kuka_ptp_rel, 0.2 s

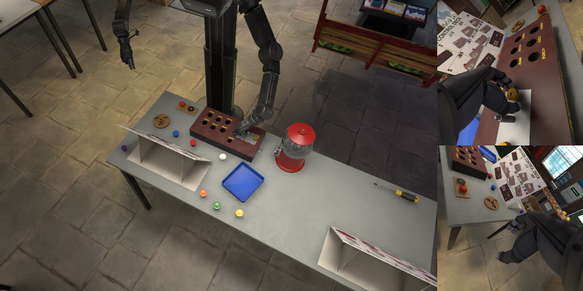R joints -13 63 -12 115 66 -45 -17, 397 -298 1013, 0 0 -100, 76 65 0, 50, tips 13 8 104, 20 71 106, 5 71 105, -8 34 56, -18 33 50. L joints 13 44 -17 53 94 -59 -90, 440 419 874, 1 -2 -100, -59 81 -2, 31, tips 13 -17 104, 19 -61 106, 5 -61 105, -8 -34 53, -18 -34 48. Torso joints 940. Base. Camera 1252 720 2090, -47 -25 -84, -48 88 0

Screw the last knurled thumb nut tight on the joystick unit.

R: PTP_REL {A1 -0.15, A2 0.07, A3 0.09, A4 0.12, A5 -0.05, A6 0.06, A7 0.09}
R: GRIP(50.3)
L: PTP_REL {A1 -9.35, A2 2.13, A3 1.74, A4 12.25, A5 -7.65, A6 16.13, A7 27.04}
L: GRIP(30.9)
L: SET_index({index_x 1.0, index_y -0.3, index_z -0.7})
L: SET_ring({ring_x 0.0, ring_y 0.2, ring_z 0.9})
L: SET_little({little_x -0.1, little_y 0.8, little_z 1.2})
